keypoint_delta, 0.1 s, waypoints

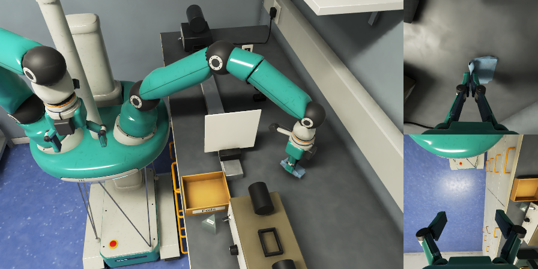R -289 554 465, 0 100 0, 99 0 16, 96. L 294 777 568, 0 100 0, 71 0 71, 3. Camera 823, 0 74 67, 100 -1 0

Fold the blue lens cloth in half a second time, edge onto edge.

R500500500 L503470503503500502497500496
